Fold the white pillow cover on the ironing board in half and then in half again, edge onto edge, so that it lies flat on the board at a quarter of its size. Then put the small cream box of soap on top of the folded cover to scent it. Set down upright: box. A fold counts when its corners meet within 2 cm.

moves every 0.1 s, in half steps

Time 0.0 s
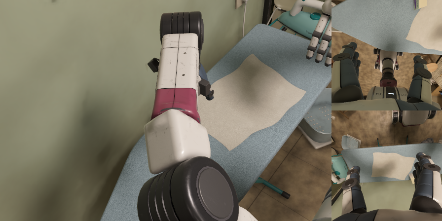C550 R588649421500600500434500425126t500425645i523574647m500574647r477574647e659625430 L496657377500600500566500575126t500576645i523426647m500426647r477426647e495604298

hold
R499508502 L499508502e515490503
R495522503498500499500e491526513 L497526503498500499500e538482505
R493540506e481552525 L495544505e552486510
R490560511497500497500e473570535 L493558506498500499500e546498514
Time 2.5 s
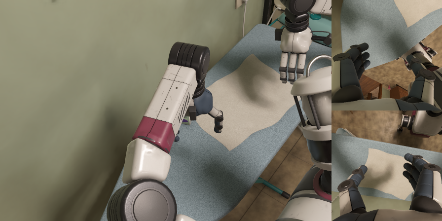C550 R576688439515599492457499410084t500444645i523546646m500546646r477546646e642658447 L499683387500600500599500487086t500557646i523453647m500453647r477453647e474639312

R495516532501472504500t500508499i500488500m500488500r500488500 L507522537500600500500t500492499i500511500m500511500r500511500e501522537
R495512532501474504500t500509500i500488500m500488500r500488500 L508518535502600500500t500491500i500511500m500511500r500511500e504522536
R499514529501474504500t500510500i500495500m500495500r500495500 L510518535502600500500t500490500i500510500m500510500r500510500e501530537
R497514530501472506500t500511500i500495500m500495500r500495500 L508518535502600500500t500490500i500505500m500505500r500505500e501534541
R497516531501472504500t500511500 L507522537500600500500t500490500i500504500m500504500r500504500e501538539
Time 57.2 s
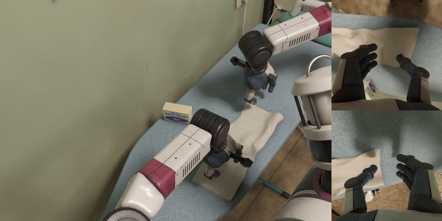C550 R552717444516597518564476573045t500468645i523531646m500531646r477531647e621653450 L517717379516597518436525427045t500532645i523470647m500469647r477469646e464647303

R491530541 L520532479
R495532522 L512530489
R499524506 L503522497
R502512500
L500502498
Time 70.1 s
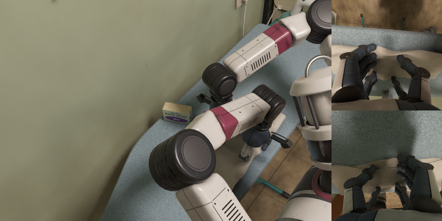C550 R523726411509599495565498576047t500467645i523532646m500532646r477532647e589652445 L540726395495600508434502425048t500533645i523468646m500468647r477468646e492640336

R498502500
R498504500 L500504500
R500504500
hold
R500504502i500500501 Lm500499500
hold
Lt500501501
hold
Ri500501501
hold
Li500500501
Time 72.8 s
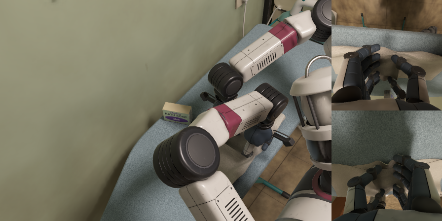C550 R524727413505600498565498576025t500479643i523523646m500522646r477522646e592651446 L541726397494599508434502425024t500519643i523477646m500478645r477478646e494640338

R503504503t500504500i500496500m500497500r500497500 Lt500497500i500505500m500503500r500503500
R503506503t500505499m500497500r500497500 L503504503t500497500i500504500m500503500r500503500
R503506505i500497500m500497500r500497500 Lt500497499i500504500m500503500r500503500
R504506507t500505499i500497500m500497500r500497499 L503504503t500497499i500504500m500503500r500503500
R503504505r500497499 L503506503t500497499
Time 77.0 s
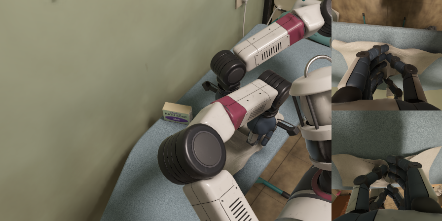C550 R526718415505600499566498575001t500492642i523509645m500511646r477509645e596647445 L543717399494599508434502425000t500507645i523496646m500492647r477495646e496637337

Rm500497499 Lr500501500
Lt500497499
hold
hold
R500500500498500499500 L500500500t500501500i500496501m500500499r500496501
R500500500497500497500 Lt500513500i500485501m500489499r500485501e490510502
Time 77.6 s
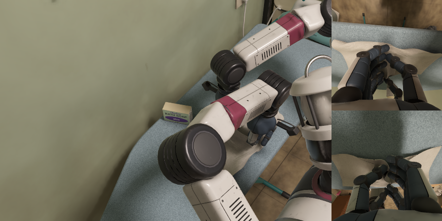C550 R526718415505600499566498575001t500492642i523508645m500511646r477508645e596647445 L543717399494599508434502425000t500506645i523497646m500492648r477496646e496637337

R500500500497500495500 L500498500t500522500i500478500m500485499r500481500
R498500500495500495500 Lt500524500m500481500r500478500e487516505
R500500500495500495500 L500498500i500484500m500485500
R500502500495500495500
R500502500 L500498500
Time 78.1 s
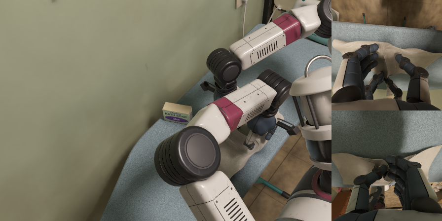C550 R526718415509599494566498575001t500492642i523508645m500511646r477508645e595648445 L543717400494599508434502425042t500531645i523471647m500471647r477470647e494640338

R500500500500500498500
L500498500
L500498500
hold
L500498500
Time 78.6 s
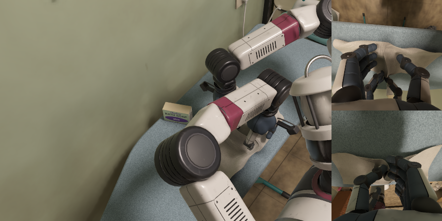C550 R526718415510599494566498575001t500492642i523508645m500511646r477508645e594648445 L543716400494599508434502425046t500533645i523469647m500469647r477469647e494640338

hold
hold
hold
L496506499t500502500i500498500m500498500r500498500
L489510498
L485516499i500498500m500498500
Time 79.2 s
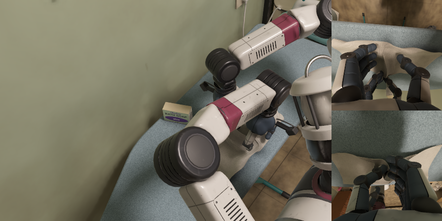C550 R526718415510599494566498575001t500492642i523508645m500511646r477508645e594648445 L542717399494599508434502425048t500534645i523468647m500468647r477468647e493640338

L485520499
L490526500
L494528499
L498524500
L500520500
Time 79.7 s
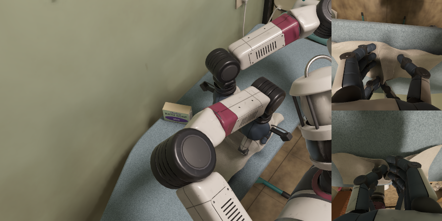C550 R526718415510599494566498575001t500492642i523508645m500511646r477508645e594648445 L540723399494599508434502425049t500534645i523467647m500467647r477468647e492642338

L500514500e495512505
L500508500
L500504500
hold
hold
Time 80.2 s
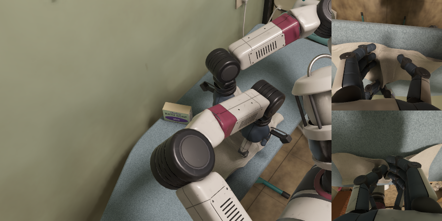C550 R526718415510599494566498575001t500492642i523508645m500511646r477508645e594648444 L540726399494599508434502425049t500534645i523467647m500467647r477468647e491644339

hold
hold
Lt500501500
hold
hold
L500502500
L500504500
Li500499500
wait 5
Lt500498500i500501500m500501500r500501500
L500502502t500495499i500502500m500503499r500503499
L501502504t500491498i500504499m500505499r500505499
L503504503t500491498i500505499m500505499r500505499
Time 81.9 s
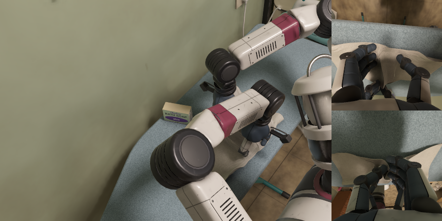C550 R526718415510599494566498575001t500492642i523508645m500511646r477508645e594648444 L540726400494599508434502425044t500531644i523469646m500469646r477470646e492644339

L503504503t500493499i500505500m500505500r500504500
L503502503t500495499i500505500m500504500r500504500
Lt500496500i500505500m500504500r500504500
L502504501t500496500i500505500m500504500r500504500
L503504503t500496500i500505500m500504500r500503500
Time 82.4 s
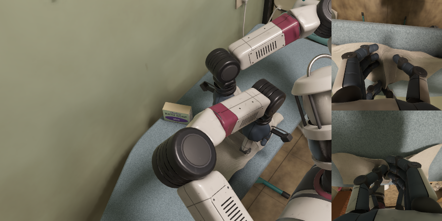C550 R526718415510599494566498575001t500492642i523508645m500511646r477508645e594648444 L541726401494599508434502425030t500523643i523473646m500475646r477476646e492644340

Lt500496500i500505500m500504500r500503500
L502504501498500500500t500496500i500505500m500504500r500503500
L502504501t500496500i500505500r500503500
L503504503t500496499i500505500m500504499r500503499
Lt500496499i500505500r500503500
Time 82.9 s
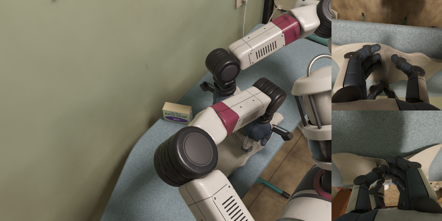C550 R526718415510599494566498575001t500492642i523508645m500511646r477508645e594648444 L541726401494600508434502425023t500519643i523477645m500479646r477480646e493645341

L502504501t500496499m500504500r500503500
L503504503i500504500m500503500
Lt500496499i500504500m500503500r500502500
L503504503t500496499m500503500r500502500
Li500503500r500502500
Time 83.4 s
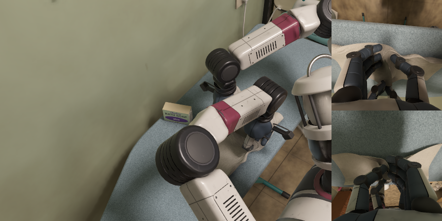C550 R526718415510599494566498575001t500492642i523508645m500511646r477508645e594648444 L542726402494600508434502425017t500517643i523482645m500482646r477483646e494645342

L503504503t500496499i500503500
L503504503t500495499m500502500r500502500
L503504503i500502500
L503504503i500502500m500503499
L505504505t500495499r500501500
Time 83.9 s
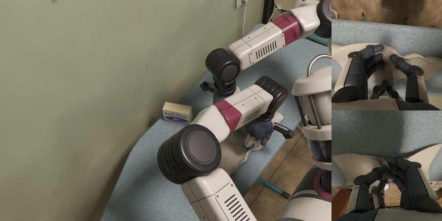C550 R526718415510599494566498575001t500492642i523508645m500511646r477508645e594648444 L543726403494600508434502425015t500516643i523485645m500484646r477486645e495645342

Lr500501500
Lt500495499i500501500m500502500
Lr500501500
Li500501500m500502500
Lt500495498
Lr500501500
Li500501500
Lt500493498i500503500m500503500r500503500
L500502502502500500500t500492497m500503499
Lm500504499r500503499
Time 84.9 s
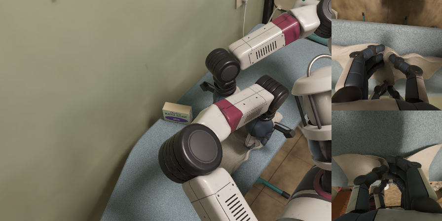C550 R526718415510599494566498575001t500492642i523508645m500511646r477508645e594648444 L543726403494599508434502425011t500515643i523487645m500486646r477487645e495645343

L500502500t500492498i500502500r500503499
Li500502499
L502500500m500505499
Lt500492497i500503499r500503499
hold
L500502500m500506498
Lr500503499
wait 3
Li500503499
L500500500
hold
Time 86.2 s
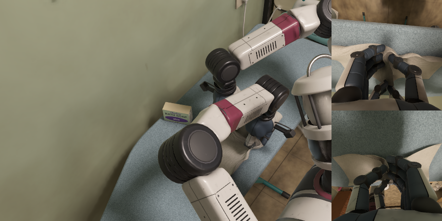C550 R526718415510599494566498575001t500492642i523508645m500511646r477508645e594648444 L543725403494599508434502425009t500512643i523489645m500486646r477489645e495644342

L500498500
L500498498
L500496498
L500494498
L497492497t500494498
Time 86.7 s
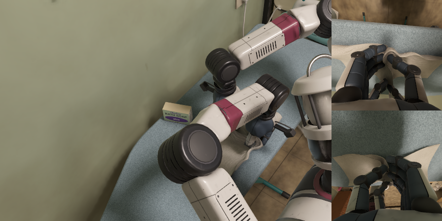C550 R526718415510599494566498575001t500492642i523508645m500511646r477508645e594648444 L543724403494599508434502425003t500510642i523490645m500489645r477490645e495644342

L497490497i500502500r500502500
L497486497t500495498m500504499
L499484496t500495498i500502500r500503500e493500496
Rm500497499 L499484496t500494498e493500496
L497488497i500502499m500504499e497496495
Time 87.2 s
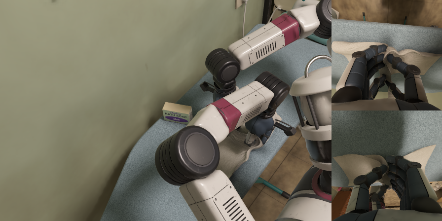C550 R526718415510599494566498575001t500492642i523508645m500511646r477508645e594648445 L542721402494599508434502425002t500509643i523491645m500489645r477491645e494643340

L497488497r500503499
L499490496i500503499m500505499
R500502500 L500494498t500494497
Lr500504499
hold
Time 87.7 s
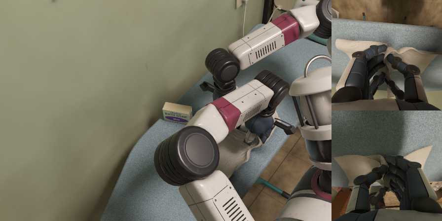C550 R526718415510599494566498575001t500492642i523508645m500511646r477508645e594648445 L542719401494599508434502425001t500509643i523491645m500490645r477491646e494642339

Lt500493497
hold
hold
R498492500 L498492500
R498482500 L498480499m500505499
R498468499 L497466497
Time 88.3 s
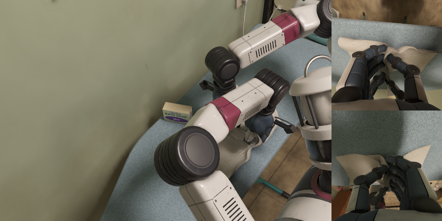C550 R526716416510599494566498575001t500492642i523508645m500511646r477508645e594647444 L542717401494599509434502425001t500509643i523491645m500490646r477491646e494641339

R497454497 L497456497
R497438497e500484490 L497440497
R495428497e501480487 L495428497e502480483
R493422497e500474482 L495422497e497488486
R493420496e495470479 L493420496e491498488
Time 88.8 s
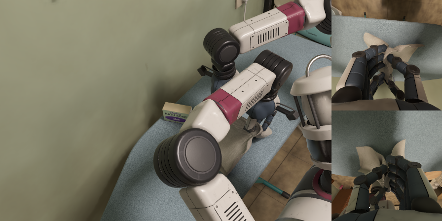C550 R525701415510599494566498575001t500492642i523508645m500511646r477508645e595642441 L541702401494599509434502425001t500509643i523491645m500490646r477491646e494636334

R487422491e488472474 L487422489e490492486
R479426482e477470471 L479426482i500503499e492484473
R465440467e461474464 L466438469e481482463
R453456458e448480461 L453454458
R443476450 L443474450
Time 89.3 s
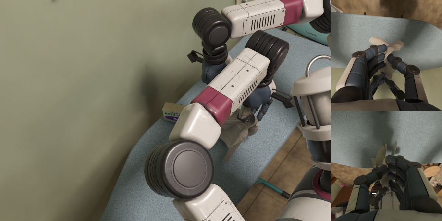C550 R517682408510599494566498575001t500492642i523508645m500511646r477508645e587635432 L533683394494599509434503425001t500509643i523492645m500490646r477491646e489633326

R442488446 L442488446
R441494442 L441496444
R440498444e436502456 L440498444e451510440
R440500444e436508456 L440498444e453514441
R440500444 L440498446e457516438
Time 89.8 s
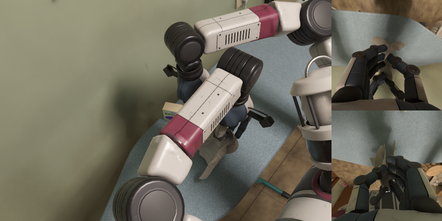C550 R503680395511599494566497575001t500492642i523508645m500511646r477508645e570634420 L519681381494599509434503425001t500509643i523492645m500490646r477491646e476635310

R442498446 L444498445e462514437
R447500449 L447498449e468516444
R455500457 L455498457
R464500468 L464500468
R476498479 L476498479
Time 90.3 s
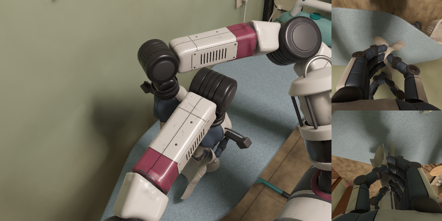C550 R488680382511599494566498575001t500492642i523508645m500511646r477508645e557636407 L504681367494599509434503425001t500509643i523492645m500490646r477491646e468638295

R486498485 L486498485
hold
hold
hold
R500500500
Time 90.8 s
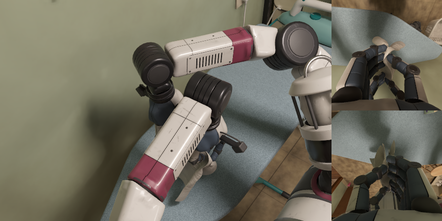C550 R486680380510599494566498575001t500492642i523508645m500511646r477508645e555637404 L502681365494599508434502425001t500509643i523492645m500490646r477491646e467639293

hold
hold
hold
hold
R500500500
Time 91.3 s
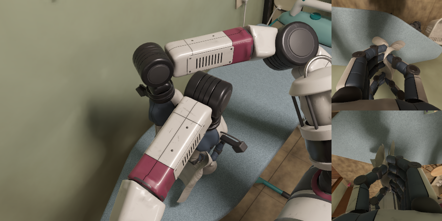C550 R486680380510599494566498575001t500492642i523508645m500511646r477508645e555637404 L503681365494599508434502425001t500509643i523492645m500490646r477491646e467639293

hold
hold
hold
hold
hold
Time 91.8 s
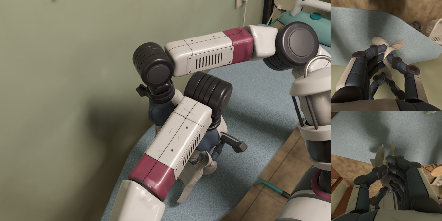C550 R486680380510599494566498575001t500492642i523508645m500511646r477508645e555637404 L503681365494599508434502425001t500509643i523492645m500490646r477491646e467639293

hold
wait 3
R493502496497500503500 L492500494497500503500
R485502489491500506500 L485502487491500506500
R479504480486500511500 L479504480488500511500
R474506475485500514500 L474506477485500514500
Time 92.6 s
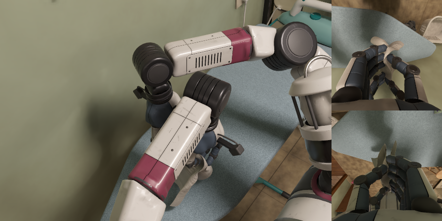C550 R482680377505599487566507575001t500492642i523508645m500511646r477508645e555637405 L499681362488599502434494425001t500509643i523492645m500490646r477491646e468638293

R469506472481500517500 L469506472481500517500
R464506468477500518500 L464506468478500520500e503496505
R462506468476500520500e495520524 L461506466478500520500
R462508468478500520500e497524523 L462508468478500520500
R466508471481500517500e496520517 L466508471479500517500
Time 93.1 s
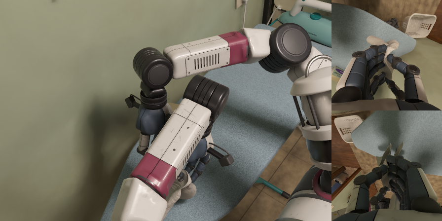C550 R473682369490595470563529572001t500492642i523508645m500511646r477508645e554642409 L490683354474595485437471428001t500509643i523492645m500490646r477491646e468637293

R472506476485500514500 L474504475483500514500
R481504482488500511500 L483502481488500511500
R487502489492500508500 L487502489492500508500
R493500496495500505500
hold
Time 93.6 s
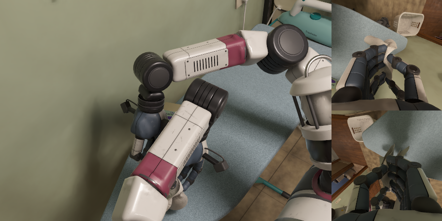C550 R468683364482590461560542569001t500492642i523508645m500511646r477508645e553644411 L485684350465591476440459432001t500509643i523492645m500490646r477491646e469637293

hold
hold
L500500500
hold
hold
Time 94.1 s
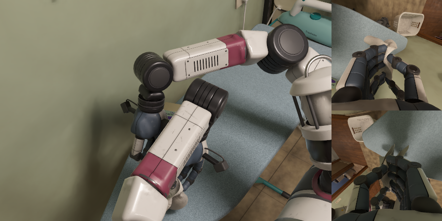C550 R468683364482590461559542569001t500492642i523508645m500511646r477508645e553644412 L485684350465591476440459432001t500509643i523492645m500490646r477491646e469637293

hold
hold
hold
hold
hold
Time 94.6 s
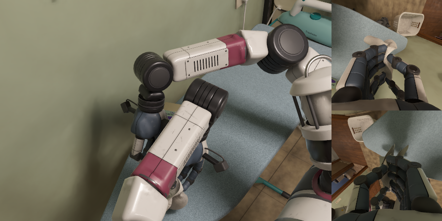C550 R468683364482590461560542569001t500492642i523508645m500511646r477508645e553644412 L485684350465591476440459432001t500509643i523492645m500490646r477491646e469637293

hold
hold
hold
hold
R506512507 L506512507
R513524513 L514524515
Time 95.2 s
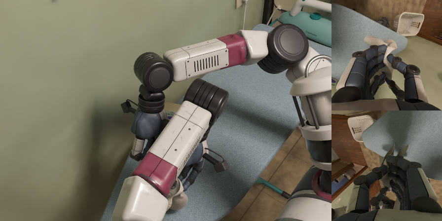C550 R469683365482590461560542569001t500492642i523508645m500511646r477508645e554644412 L485684350465591476440459432001t500509643i523492645m500490646r477491646e469637294

R520536524 L522534525
R526540533 L526538531
R534538541e529514551 L534538539
R538532548e537512553 L540534546
R541526552e541510550 L541526552
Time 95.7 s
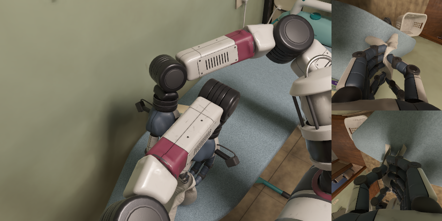C550 R475692372482590461559542569001t500492642i523508645m500511646r477508645e561647424 L492693358465590475440458432001t500509643i523492645m500490646r477491646e472637306

R543522551e544510547 L544522553e525508564
R544520553e546510545 L544520553e529508563
R544522555e545510543 L544522553e529508561
R542524554e544512539 L541524552e530510557
R541526550501500498500e544516537 L543526550502500500500e531512554
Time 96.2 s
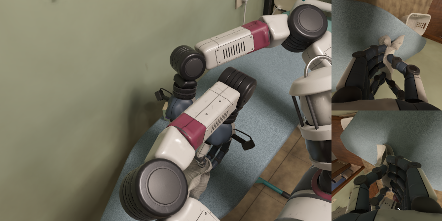C550 R488699388481590461560542568001t500492642i523508645m500511646r477508645e574650436 L504700374465590475440458432001t500509643i523492645m500490646r477491646e479640323

R542528548 L542528548504500499500e531516554
R540536548501500498500 L540534548
R538538548503500497500 L538536548503500497500
R539536544 L539538544503500497500
R539536544503500497500 L541538542503500497500
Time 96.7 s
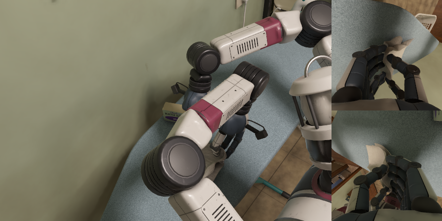C550 R499708400483591462560540569001t500492642i523508645m500511646r477508645e585654444 L515709386467591477440461431001t500509643i523492645m500490646r477491646e488644336

R539542544503500495500 L539540544503500497500
R537544545505500495500e532522521 L537542545505502497500e523530538
R536540541505500495500e529522520 L536540541505502497500e523532536
R532534538505500497500 L534534537505500495500
R528526532503500497500 L528526532505500497500
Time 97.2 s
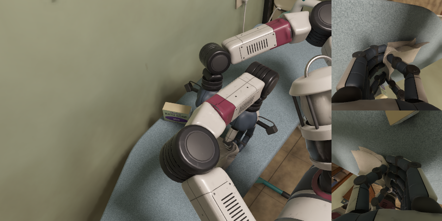C550 R509719412486593466562535570001t500492642i523508645m500511646r477508645e594659450 L525719397470593480438465430001t500509643i523492645m500490646r477491646e495651347

R520516524503500497500 L520518524
R514510517 L514510515503500497500
L508504508r500504498
R502502501
L500500500
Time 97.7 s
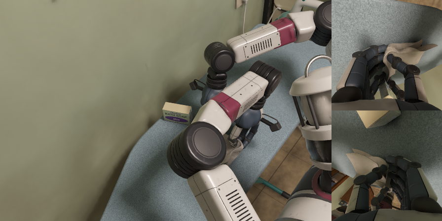C550 R512721415487593467562534571001t500492642i523508645m500511646r477508645e597659451 L529722401471594482438467429002t500509643i523492645m500490646r477492646e498653350

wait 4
R500498500
hold
hold
hold
R500504502501500498500 L503504503502500500500
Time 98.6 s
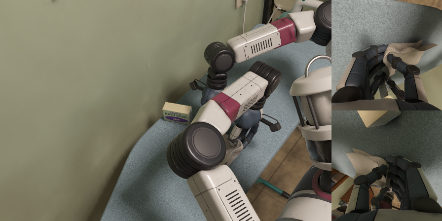C550 R512721415487594467562534571001t500492642i523508645m500511646r477508645e597659451 L529722401471594482438467429002t500509643i523492645m500490646r477492646e498653349

R503508505503500497500 L503506505503500497500
R506512507505500497500 L506508509505500495500
R508514508507500494500 L509508510507500494500
R511510512505500495500r500499500 L511506512505500497500
R511506514503500497500 L513504513503500497500
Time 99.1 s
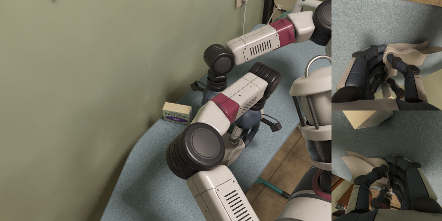C550 R513724417491595471563528572001t500492642i523508645m500511646r477508645e597658450 L530723403474595486437472428002t500509643i523491645m500489646r477491646e498653350

R512502516503500497500e509504504 L513502513503500497500
R509500512i500499500 L511502512
R506500509t500503499 L506500509e499514506
R508500508502500500500 L506500507e497518507
Rm500496499 Le495514503
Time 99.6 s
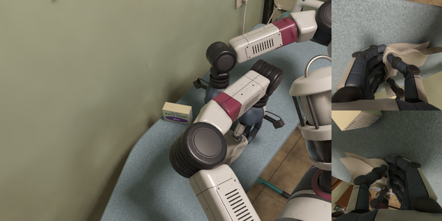C550 R516724420492596473564526573001t500493642i523507645m500511646r477508645e599659451 L533724406475596487436474427002t500509643i523491645m500489647r477491646e499656352

hold
hold
L500500500502500500500
L502500500
hold
